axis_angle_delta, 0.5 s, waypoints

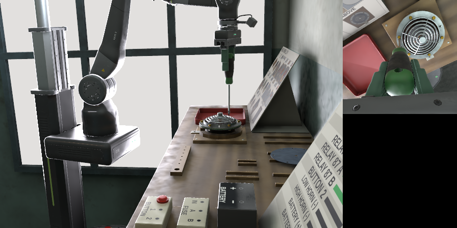R 577 9 229, 0 0 -100, -20 -98 0, 31. Base. Camera 893 -1253 378, -38 90 -23, 92 38 -4

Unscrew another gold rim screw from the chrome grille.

position: 0.1 0.3 0.0; rotation: 0.00 0.00 -1.00 62.7; gripper: 2.1
base: 0.0 0.0 0.0
